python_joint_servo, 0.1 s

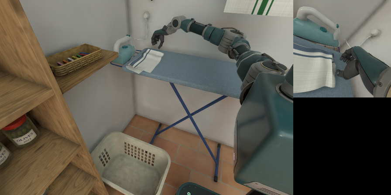R joints 91 77 -83 58 88 -45 -1, 597 -653 951, 24 -6 -97, 92 -32 24, 37, tips 15 21 124, 21 72 125, 4 73 125, -12 72 122, -28 74 109. Torso joints 578. Camera 221 311 1320, 33 -70 -63, -91 -42 0
arm.servo_j([1.583, 1.345, -1.445, 1.009, 1.527, -0.794, -0.012])
arm.gripper.move(0.037)
arm.move_thumb(0.015, 0.021, 0.124)
arm.move_index(0.021, 0.072, 0.125)
arm.move_middle(0.004, 0.073, 0.125)
arm.move_ring(-0.012, 0.072, 0.122)
arm.move_little(-0.028, 0.074, 0.109)
torso.move(0.578)

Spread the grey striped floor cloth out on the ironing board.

arm.servo_j([1.542, 1.297, -1.385, 0.853, 1.769, -0.837, -0.389])
arm.gripper.move(0.030)
arm.move_thumb(0.015, 0.025, 0.124)
arm.move_index(0.021, 0.069, 0.125)
arm.move_middle(0.004, 0.070, 0.125)
arm.move_ring(-0.012, 0.069, 0.122)
arm.move_little(-0.028, 0.071, 0.109)
